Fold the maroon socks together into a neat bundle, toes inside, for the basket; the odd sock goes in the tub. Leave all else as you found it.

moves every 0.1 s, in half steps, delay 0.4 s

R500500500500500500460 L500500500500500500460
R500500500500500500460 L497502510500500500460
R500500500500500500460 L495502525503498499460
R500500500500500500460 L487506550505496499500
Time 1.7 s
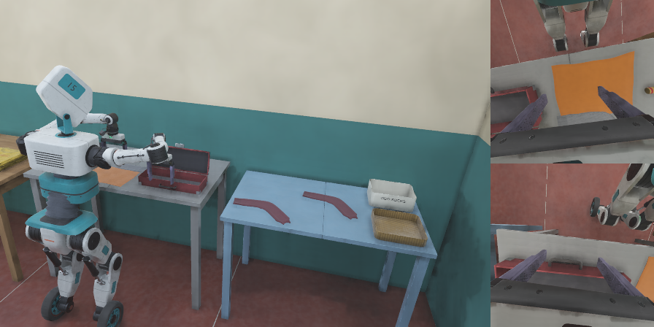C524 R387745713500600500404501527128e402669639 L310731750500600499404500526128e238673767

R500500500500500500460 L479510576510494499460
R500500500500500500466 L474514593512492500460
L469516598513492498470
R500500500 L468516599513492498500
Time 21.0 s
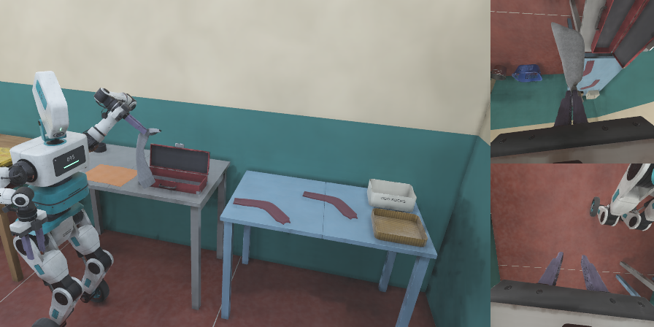C524 R298745540500600500531500595045e224669529 L380655675575566496505500600004e337638747

B529500500
B534500500
B538500500
B542500500
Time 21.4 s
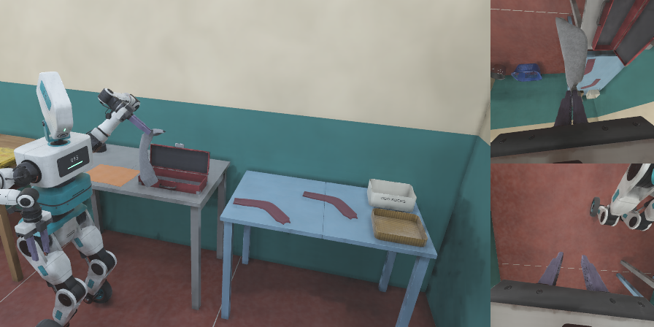C524 R305745538500600500531500595045e230669527 L386655673575566496505500600004e342638746

B546500500
B551500500
B554500500
L503500499 B557500500
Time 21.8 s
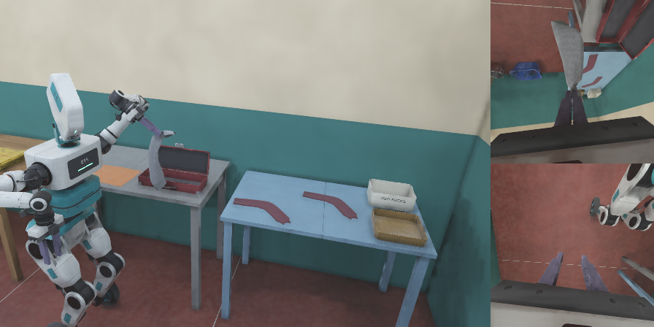C524 R320745533500600500531501595045e244669522 L401655668575566496505500600004e356638741

B560500500
B563500501
B565500501
B567500500
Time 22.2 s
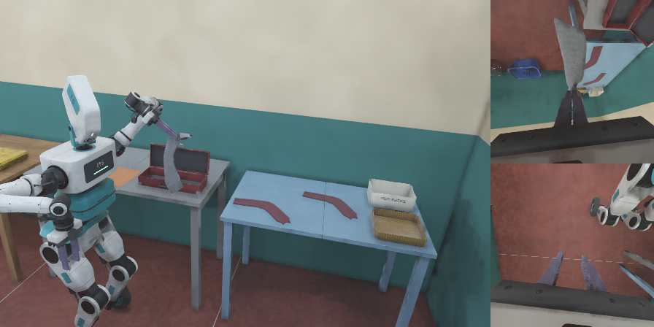C524 R342745526500600500531500595045e265669516 L424655661575566497505500600004e377638734

B569500500
B571500500
B572500500
B572500500
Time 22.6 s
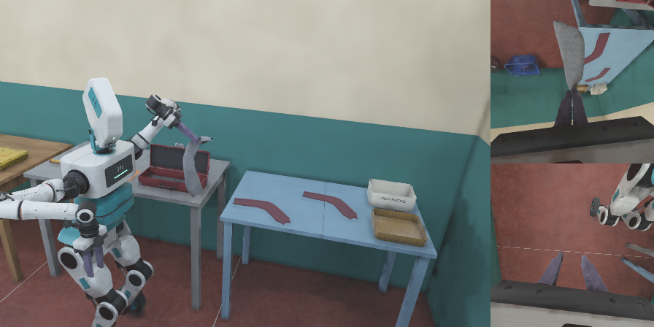C524 R369745518500600500531501595045e292669507 L451655653575566497504500600004e404638726

B572500500
B573500500
B573500500
B571500501
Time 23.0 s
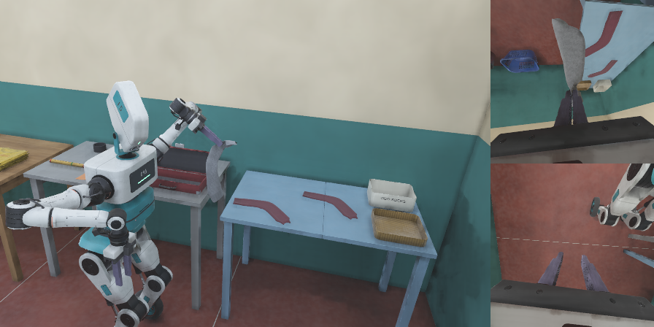C524 R400745508500600500531500595045e322669497 L481655643575566497504500600004e434638716

B570500501
B569500500
B567500500
B564500500
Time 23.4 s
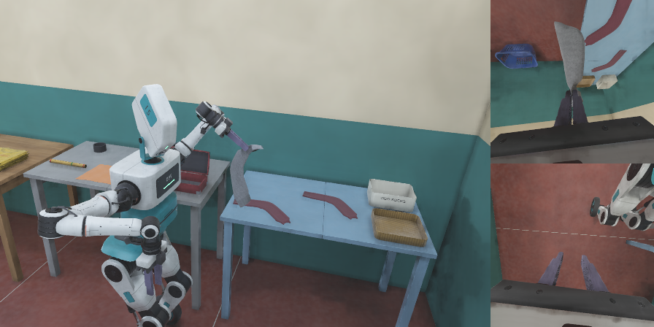C524 R431745498500600500531500595045e353669487 L512655633575566497504500600004e465638706

B562500500
B559500500
B556500500
B553500500
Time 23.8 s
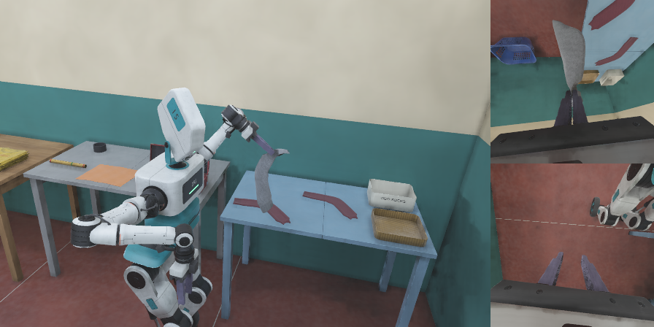C524 R460745488500600500531500595045e382669477 L541655624575566497504500600004e494638697

B550500500
B545500500
B541500500
B537500501
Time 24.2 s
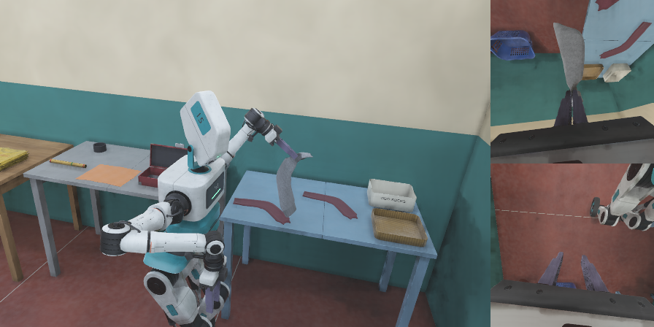C524 R485745480500600500531500595045e408669469 L566655616575566497504500600004e519638688

B532500501
B527500500
B523500499
B518500500
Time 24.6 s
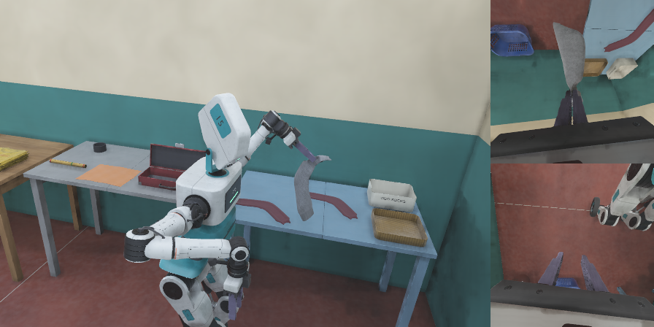C524 R501745475500600500531500595045e427669463 L583655610575566497504500600004e539638682

B513500500
B507500500
B503500501
B506500504
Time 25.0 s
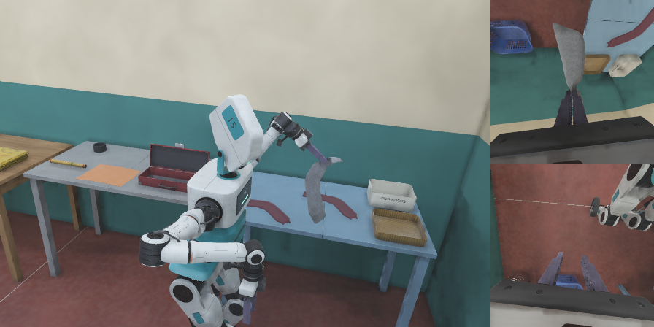C524 R514745471500600500531500595045e440669459 L596655606575566497504500600004e551638678

B514500510
B524501518
B533501525
L503502502 B541501531
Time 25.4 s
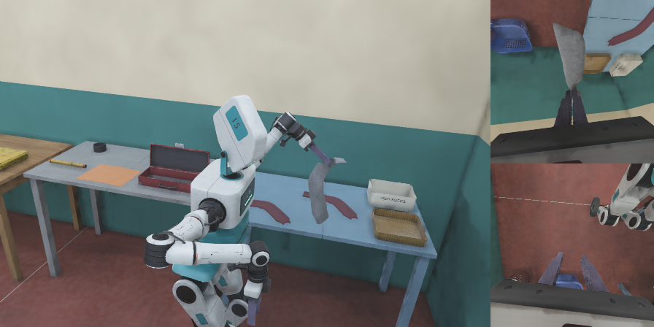C524 R517745470500600500531500595045e443669458 L598655605575566497504500600004e555638677

R502500501 B549501536
B555502540
B559503544
R502500501 B563503547
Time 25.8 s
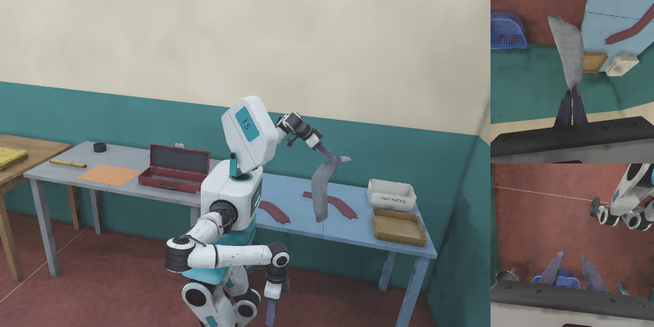C524 R536745470500600499524501597045e459669454 L608655610575566502498500600004e559638678

R502500501 L499500502 B565503549
B567503550
B567503550
B565503549
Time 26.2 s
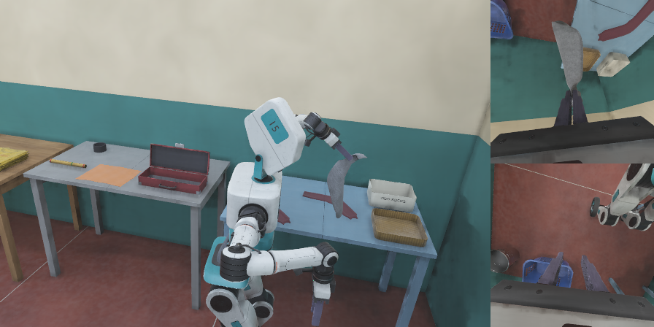C524 R570745472500600500514500599045e500669447 L626655619574566510487500599004e571638682

B562503547
B558502544
B552502540
B546502535
